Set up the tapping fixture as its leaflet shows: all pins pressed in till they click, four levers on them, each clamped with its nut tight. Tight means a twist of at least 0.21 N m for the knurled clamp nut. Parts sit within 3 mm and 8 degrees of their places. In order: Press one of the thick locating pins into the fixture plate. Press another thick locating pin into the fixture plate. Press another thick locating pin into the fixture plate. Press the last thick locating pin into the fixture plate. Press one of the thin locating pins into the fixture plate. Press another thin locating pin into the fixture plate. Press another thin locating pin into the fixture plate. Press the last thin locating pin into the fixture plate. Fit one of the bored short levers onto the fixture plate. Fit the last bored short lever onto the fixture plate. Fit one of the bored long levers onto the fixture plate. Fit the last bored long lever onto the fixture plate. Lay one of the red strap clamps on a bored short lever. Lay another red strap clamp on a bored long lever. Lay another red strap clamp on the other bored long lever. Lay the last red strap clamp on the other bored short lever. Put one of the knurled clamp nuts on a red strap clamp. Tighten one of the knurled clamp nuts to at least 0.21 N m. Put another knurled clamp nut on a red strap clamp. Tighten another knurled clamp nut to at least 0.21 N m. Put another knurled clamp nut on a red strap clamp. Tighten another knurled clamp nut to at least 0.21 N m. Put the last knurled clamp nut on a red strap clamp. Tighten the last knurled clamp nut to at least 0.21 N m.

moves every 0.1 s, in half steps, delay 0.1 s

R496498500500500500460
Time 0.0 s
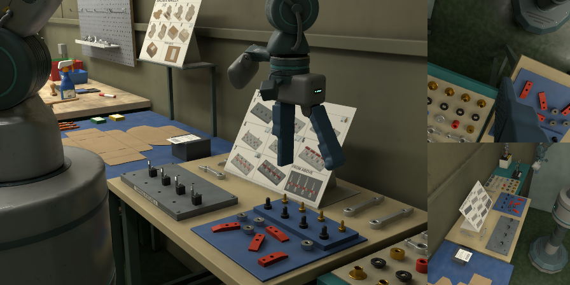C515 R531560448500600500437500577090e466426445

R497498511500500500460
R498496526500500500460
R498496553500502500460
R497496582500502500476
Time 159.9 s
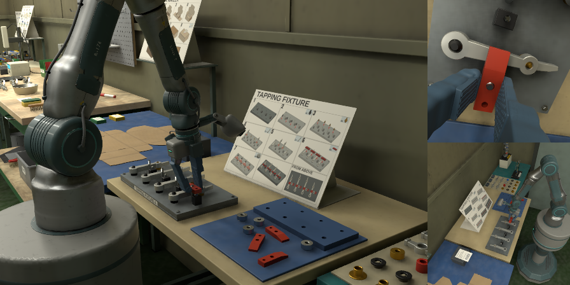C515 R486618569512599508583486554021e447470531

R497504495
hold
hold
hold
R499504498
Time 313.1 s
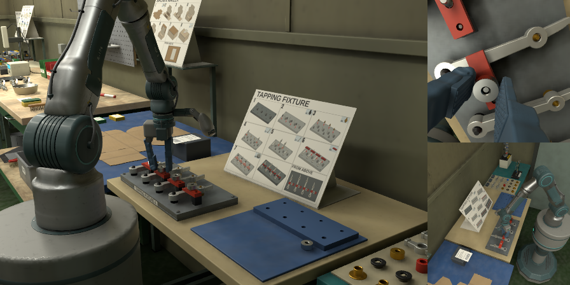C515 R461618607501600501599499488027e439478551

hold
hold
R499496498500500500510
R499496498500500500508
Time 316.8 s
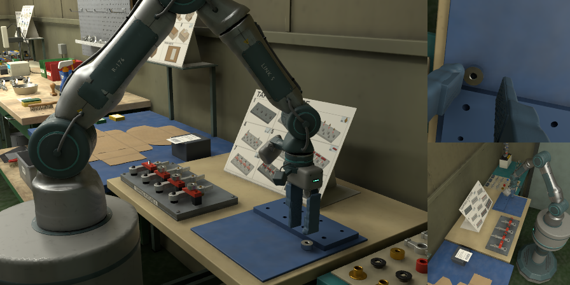C515 R547621509499600500448499586040e483484504

R506512490499494498500
R501502497
hold
hold
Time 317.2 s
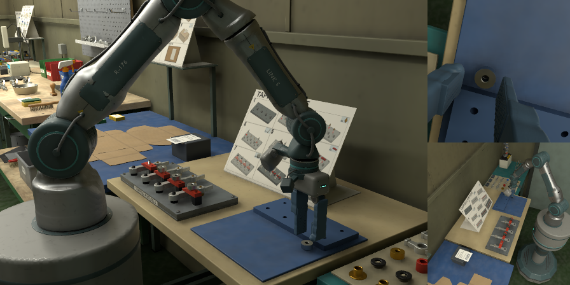C515 R549623508500600500445500583040e486487503

hold
hold
R496498502
R495496503
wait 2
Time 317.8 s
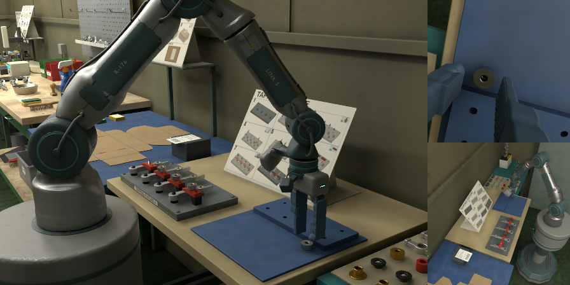C515 R548623508500600500445500584040e486486503

R498498501
hold
R499506498
R500520496
R502530495
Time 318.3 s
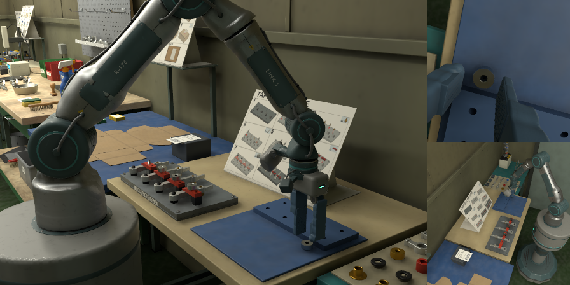C515 R549624508500600500445500584040e486487503

R502534495
R500526496
R498516496
R497504499
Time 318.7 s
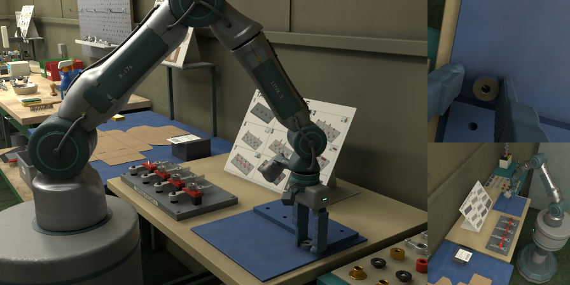C515 R549631507500600500445500584040e490491503

hold
hold
R497500499500500500460
hold
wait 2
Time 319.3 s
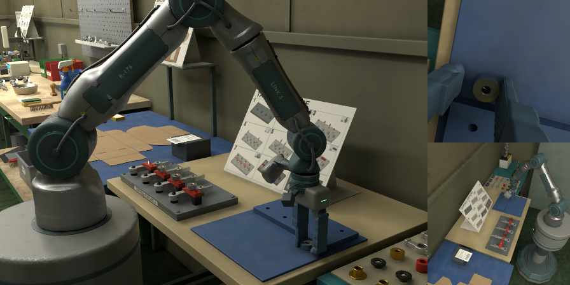C515 R549631507500600500445500583038e491491503

hold
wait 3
R497486499
R495470503500498500500
R485458514500488500500
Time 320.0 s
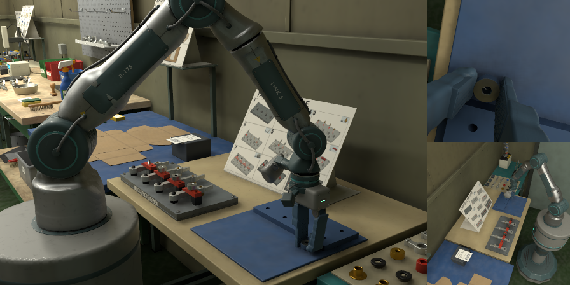C515 R549631507500600500445500583026e490491503

R472456528500474500500
R454464551500454500500
R437474570500438500500
R427480582500428500500
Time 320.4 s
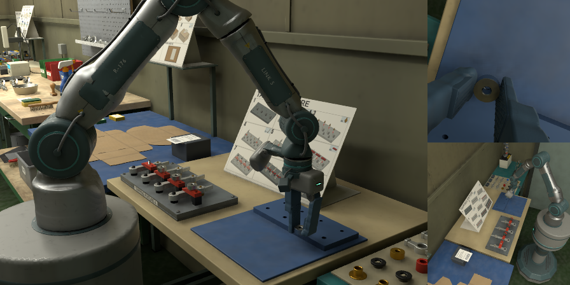C515 R544623512500600500430500572026e483485506

R425480586501426502500
R425480586501424502500
R425480586501424502500
R423480587501424502500
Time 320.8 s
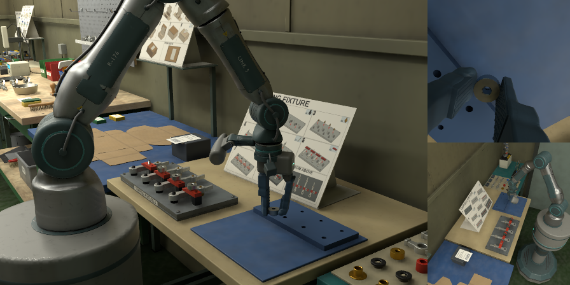C515 R530619530501600500403501526026e473478514

R423480587501424502500
R423480587501422502500
R425480586501422502500
R425480586501424502500
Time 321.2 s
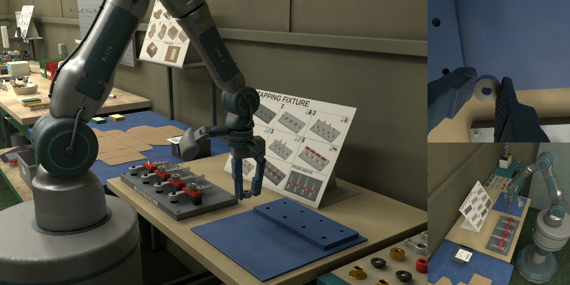C515 R514615548501600499404501470026e463474522

R425482586501424502500
R423484587501424502500
R423488587501422502500
R426492587503422501500
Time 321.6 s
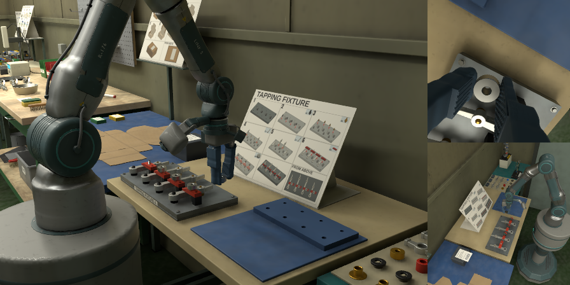C515 R498612566501600499435500424026e454472529

R426494587503422501500
R424494588501422502500
R424494588501422502500
R426496587501422502500
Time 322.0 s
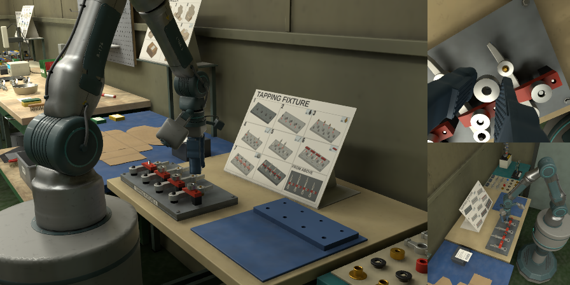C515 R483611585501600499486499401026e446472537

R426496587502424504500
R426494587502424504500
R426494587503422501500
R425494586503422501500
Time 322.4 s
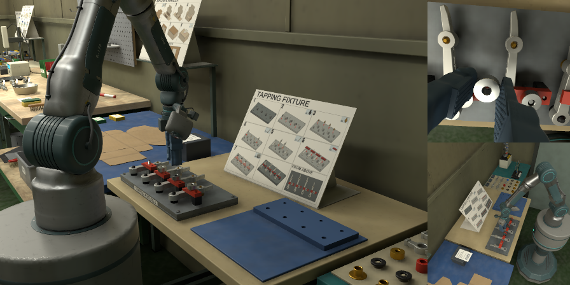C515 R467610603500600499541499409026e440475546

R427496582503426501500
R439496569501438502500
R454500555501452502500
R471506535504468503500
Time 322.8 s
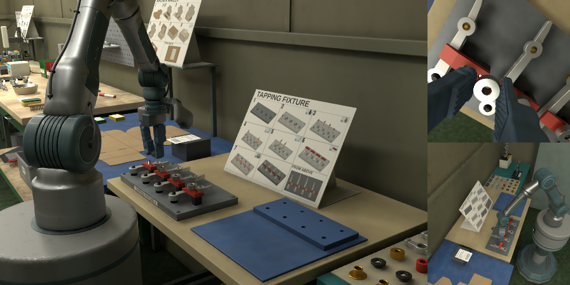C515 R452610620501600499582499442026e433479555

R483512520503480501500
R493508508
R496502502
hold
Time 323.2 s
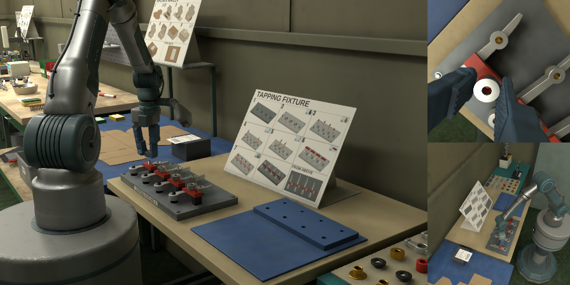C515 R448612626500600500590500457026e432481559

hold
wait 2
R500498496
R502498495
hold
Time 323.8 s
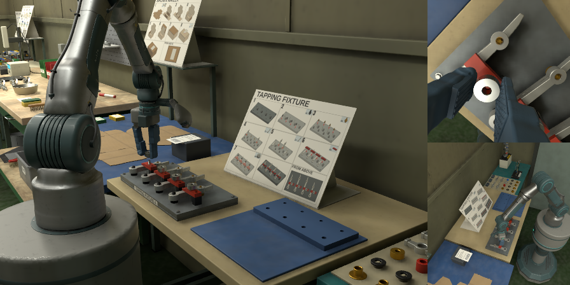C515 R448612626500600500590500457026e432481559

hold
hold
R499504494
R497510490
R498514492
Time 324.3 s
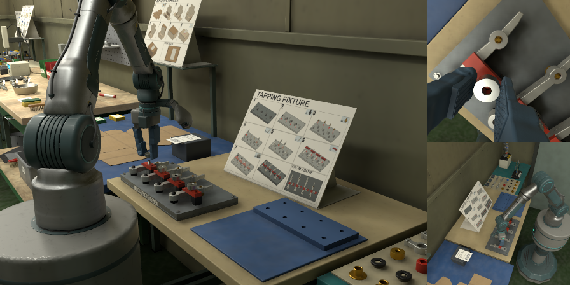C515 R448613625500600500590500457026e432482559

R498512496
R499510498
R499508498
hold
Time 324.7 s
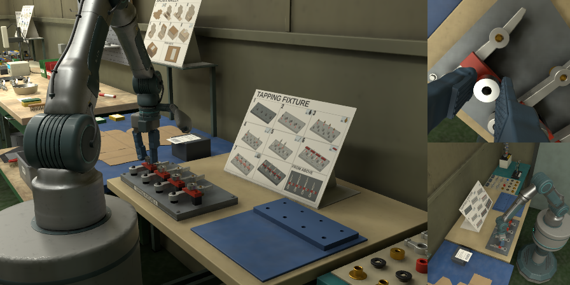C515 R448616625500600500590500457026e432483560

R500500496
hold
hold
R496500493500546500500
R492500488500592500500
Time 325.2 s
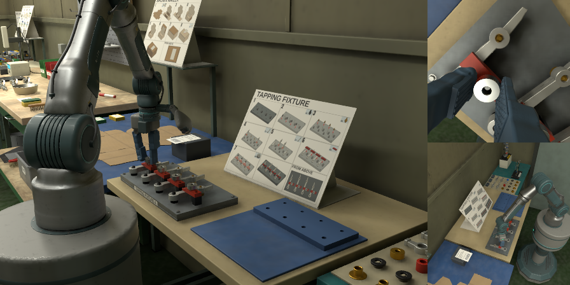C515 R448617625500600500589500454026e432483560

R490500489500614500500
R488500490501614502500
R487500493501614502500
R487500496499614503500
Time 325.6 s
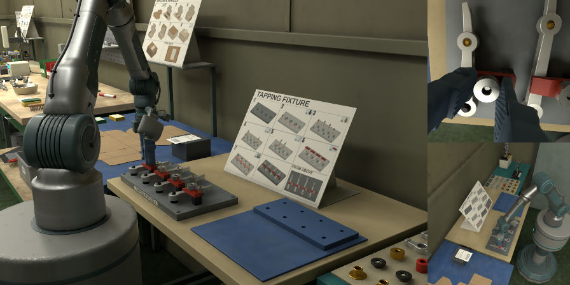C515 R445617623501600501528500404026e431482560

R487500497499614503500
R487500502501614502500
R488500504501614502500
R489500505501614502500
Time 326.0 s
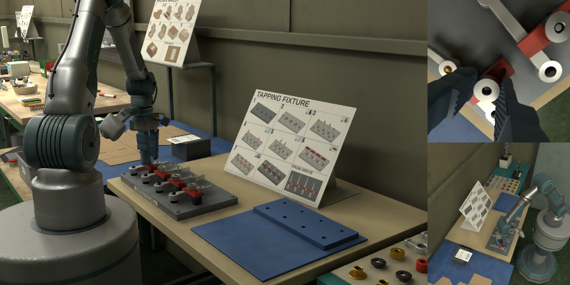C515 R443617624501600500448500415026e430482560

R493500508501614502500
R496500509503614501500
R498500510502614499500
R501500511502616499500
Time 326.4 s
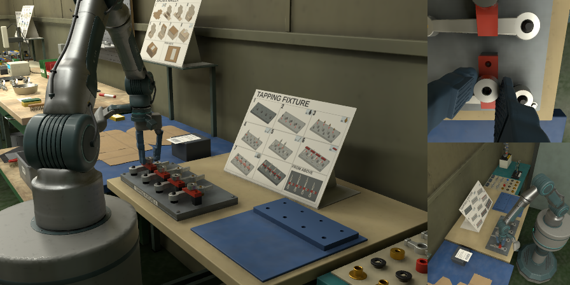C515 R441617626501600499402500481026e429483561

R503500510502616499500
R506500508502614499500
R508500507502614499500
R510500506502614499500
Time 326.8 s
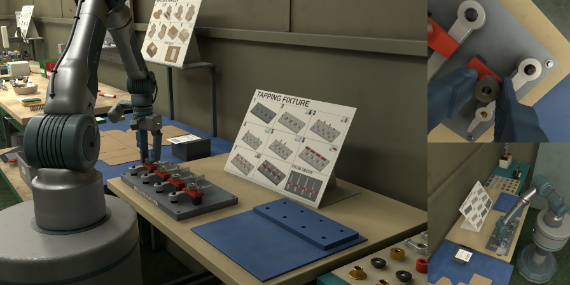C515 R442617629500600499420500560026e430484563

R513500503501614497500
R513500500501614497500
R513500498499616498500
R513500495499616498500
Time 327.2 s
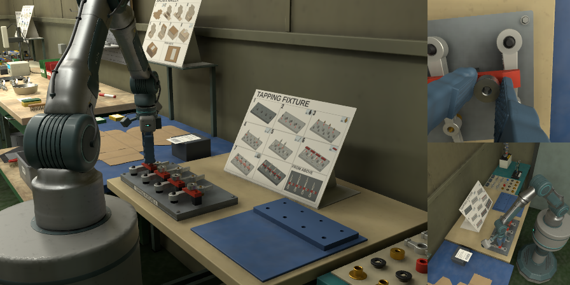C515 R445617630499600500491500600026e431485563

R512500492499614498500
R511500490499614498500
R510500488499614498500
R507500487499614498500
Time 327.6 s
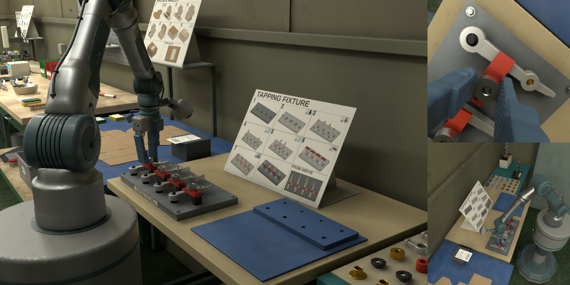C515 R447617629499600500568500573026e432485563

R505500484499614498500
R503500485497608499510
R501500488497570499509
hold
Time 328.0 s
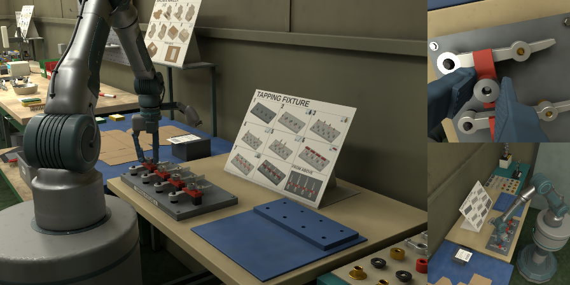C515 R448617626499600500600501504026e433484562

hold
hold
hold
hold
R500494504500450500500
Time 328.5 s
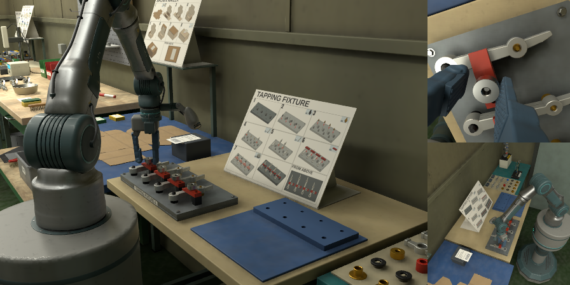C515 R448617626500600500600500500035e433484562

R502492513501400502500
R499494516501378502500
R493496513501378502500
R486498507502378499500
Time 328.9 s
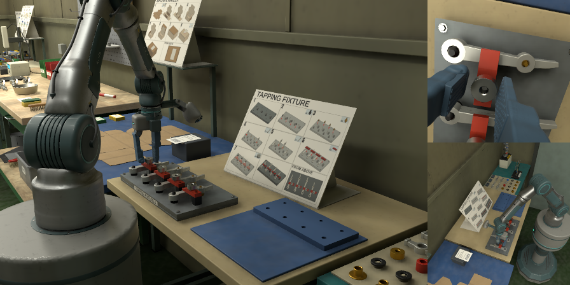C515 R448617629499600499584501554035e433485563

R485496506503378501500
R483496502501378502500
R484498499501376502500
R484498495501376502500
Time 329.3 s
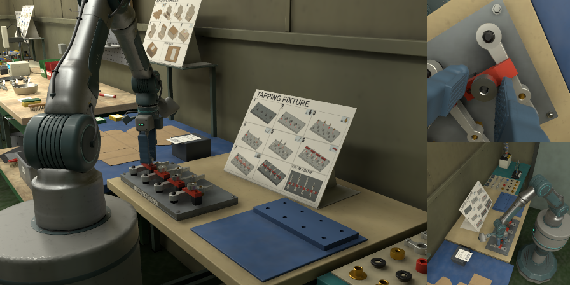C515 R445617630500600499511501599035e431485564

R484496490501378502500
R486496487501378502500
R487498484501378502500
R491498482500378500500
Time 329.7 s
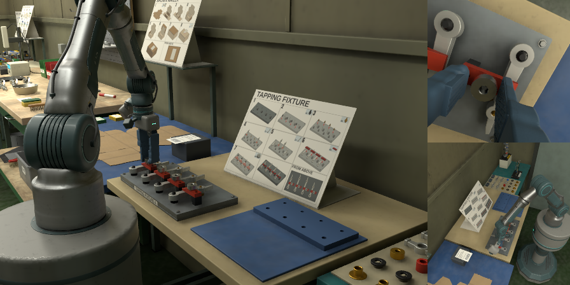C515 R442617629500600499429501570035e430485563

R495496482500378500500
R499496480500378500500
R503498480499378503500
R506498481498378501500
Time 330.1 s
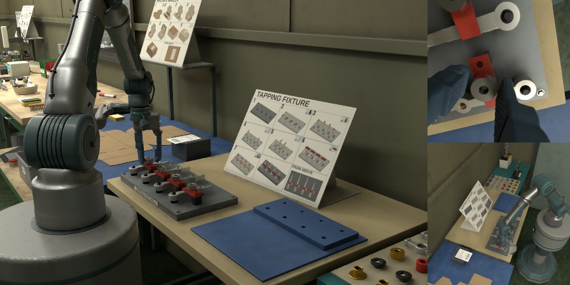C515 R441617626501600500401501488035e429483561

R510498484500378500500
R511496486500378500500
R514496488500378500500
R516498492500378500500
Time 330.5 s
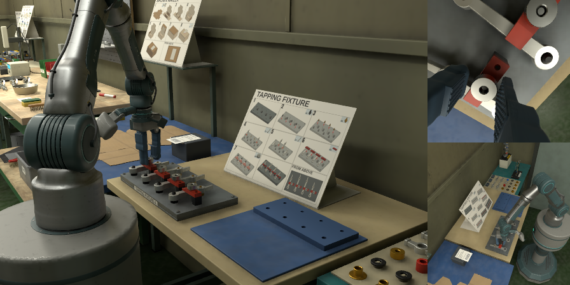C515 R442617623500600501447501415035e430482559

R518498495499378498500
R518498500499376498500
R515498503499376498500
R511498508500378500500
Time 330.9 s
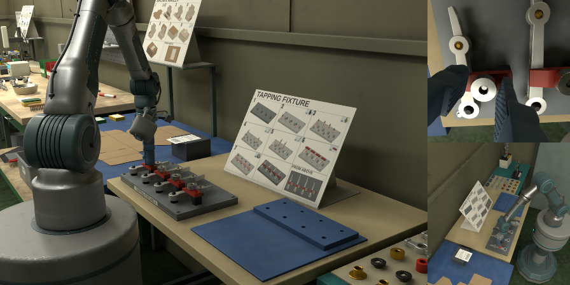C515 R446617623500600500544500410035e432482560

R506498512500386500465
R504500507502428499500
R500500500502472499500
hold
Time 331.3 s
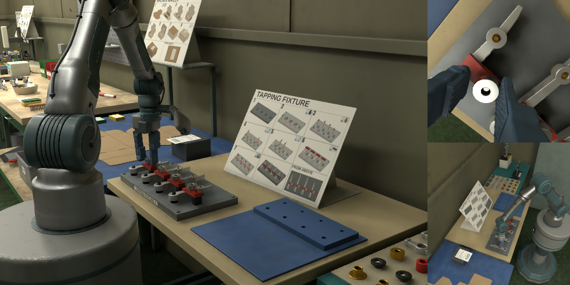C515 R448617625499600500589500455027e433483561

hold
hold
R495496491500552500500
R491498487500600500500
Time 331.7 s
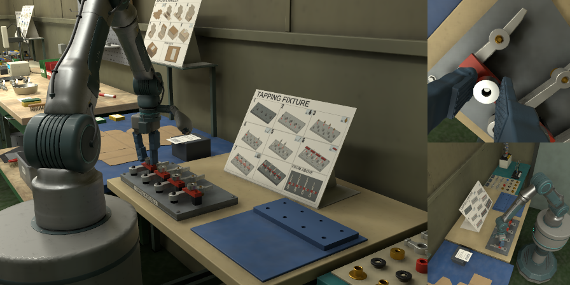C515 R448617625500600500589500454026e433483561

R489498488500622500500
R487498488498622501500
R485498492499624503500
R485498497499622503500
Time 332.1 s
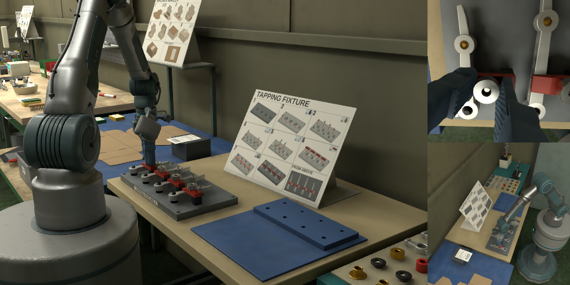C515 R445617623501600500521500402026e431482560

R486498498501622502500
R486498503501622502500
R487498505501622502500
R490498507501622502500
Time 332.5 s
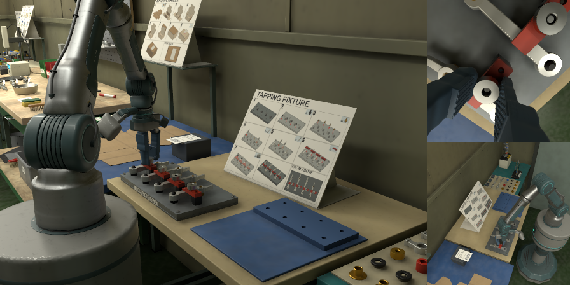C515 R443617624501600500436500423026e430482560

R492498511501622502500
R495498512503622501500
R499498512503622501500
R502498513502624499500
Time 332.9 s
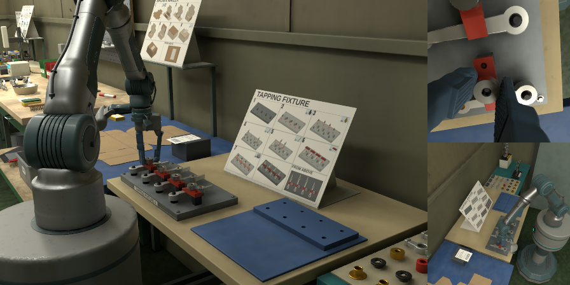C515 R441617626500600499400500501026e429484562

R505498511502624499500
R509498509502622499500
R510498506501622497500
R513498504501622497500
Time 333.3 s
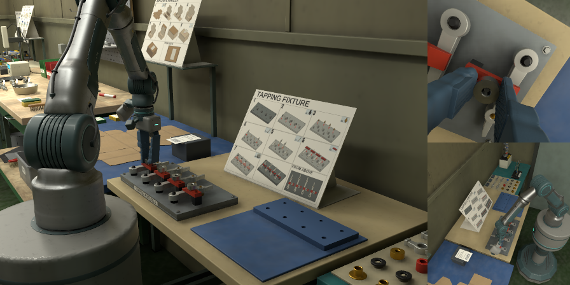C515 R443617629499600499439500579026e430485563

R514498502501622497500
R514498497501622497500
R515498494499622498500
R513498491498622496500
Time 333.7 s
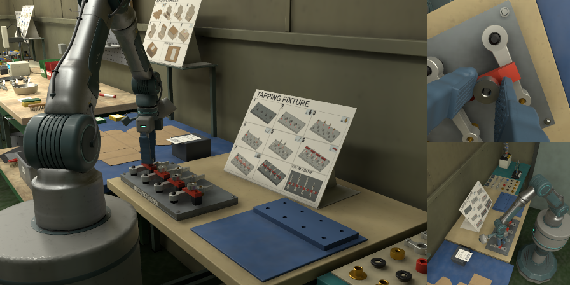C515 R445617630499600500524500597026e432485563

R512498487498622496500
R511498486499622498500
R507498483497622499500
R504498482497614499510
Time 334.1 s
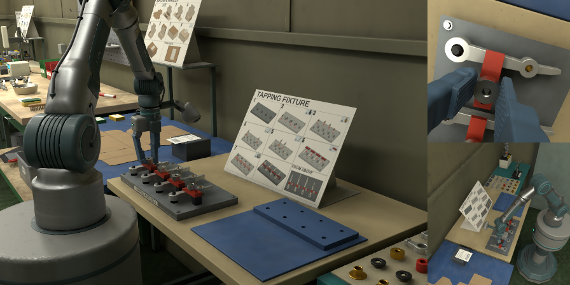C515 R448617628499600501595500531026e433484562

R503498487497572499509
R501498493497526499500
R499496498
hold
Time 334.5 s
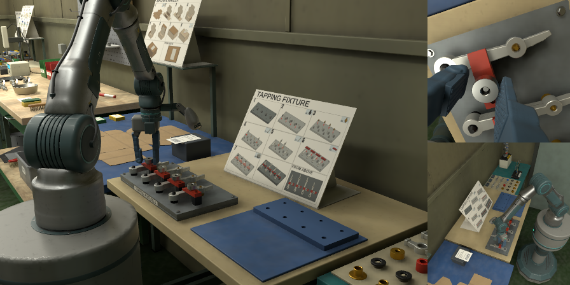C515 R448618626500600500600500499035e433484562

hold
hold
hold
R500494504500450500500
R501492511500400500500
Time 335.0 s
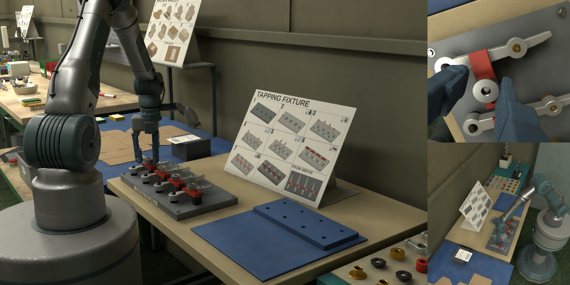C515 R448617626500600500600500500035e433484562

R498494514501378502500
R493496513501378502500
R487498509501378502500
R485498506503378501500
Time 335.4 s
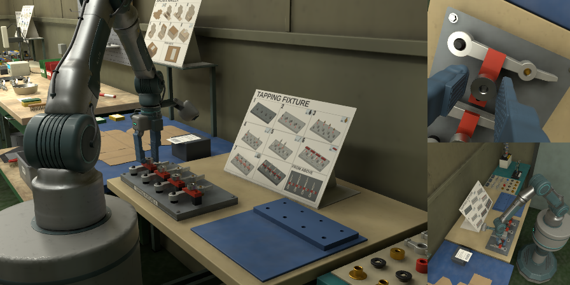C515 R448617629500600499570501571035e433485563

R483498502503378501500
R483496497503378501500
R483496493500376500500
R484496490500376500500
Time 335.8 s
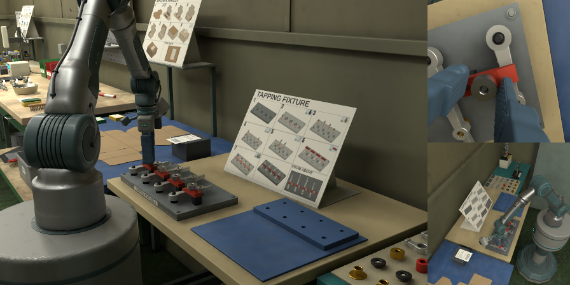C515 R444617630500600500488500599035e431485564

R485498488501378502500
R488498486501378502500
R493498481500378500500
R494496480498378501500
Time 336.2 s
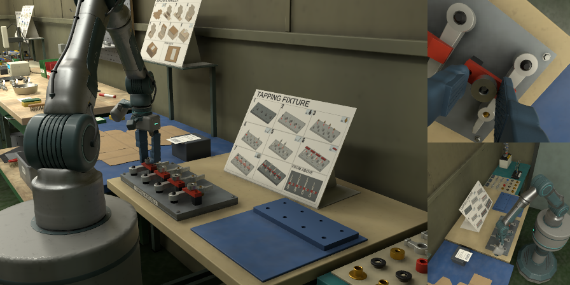C515 R441617629501600500415500552035e429484562

R498496479498378501500
R503498480498378501500
R506498481500378500500
R510498484500378500500
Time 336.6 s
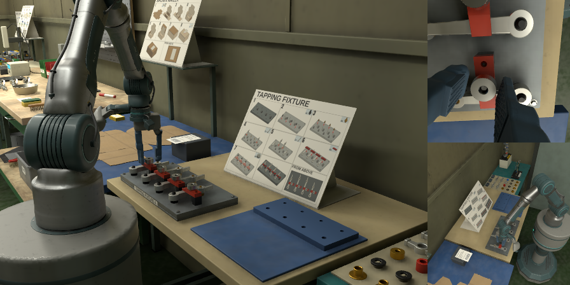C515 R441617624501600500410501456035e429482560

R513496486498378501500
R514496488498378501500
R516498492500378500500
R516498496500378500500
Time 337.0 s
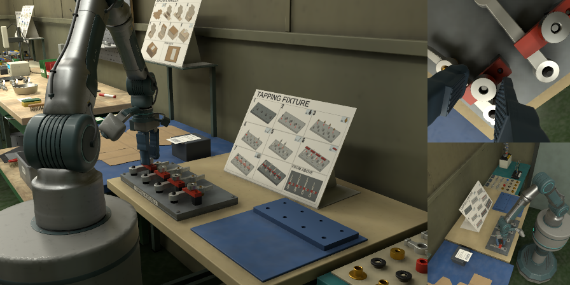C515 R443617623500600500467500406035e430482559

R516498501499376498500
R515498503499376498500
R513498507500378500500
R508498512502386499465
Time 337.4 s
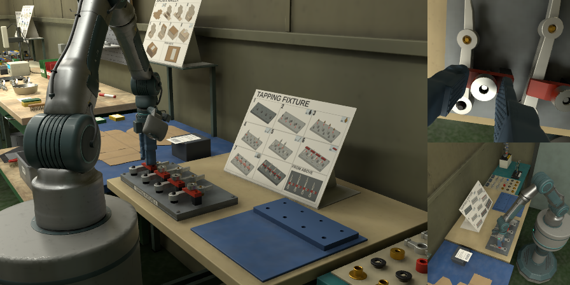C515 R447617623500600500554500416035e432482560

R504500507502428499500
R500498500502472499500
hold
hold
